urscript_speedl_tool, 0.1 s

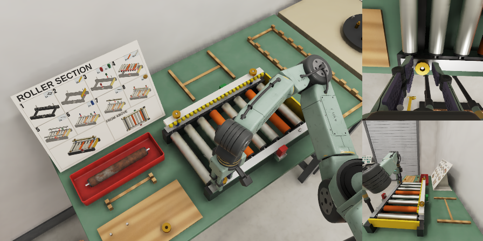R 111 871 358, 0 100 0, 82 0 58, 36. Base. Camera 1815, -1 84 55, 100 2 0

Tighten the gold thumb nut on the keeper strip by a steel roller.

speedl(in_tool([0.000, 0.000, 0.000, -0.02, 0.02, -2.07]), a=5)
rq_move(179)
set_base([0.000, 0.000, 0.00])
